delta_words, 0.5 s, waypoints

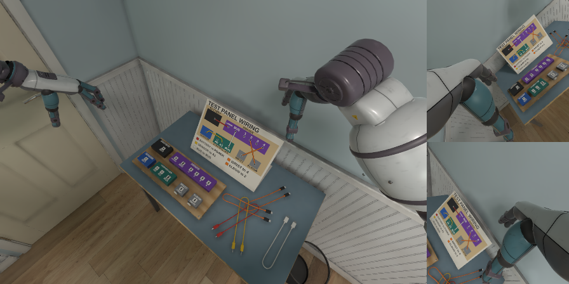R 235 406 405, 0 100 0, 18 0 98, 119, tips 21 -14 152, 30 130 154, 6 130 155. L -429 472 470, -3 100 2, -77 -1 -64, 119, tips 22 14 152, 30 -130 154, 6 -130 154. Base. Camera 910, 3 80 61, 100 -3 0

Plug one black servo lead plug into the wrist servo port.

R right 0 tipaway 0 L left 4 down 10 near 14 tipnear 1 cw 1 tipright 2 B500500500
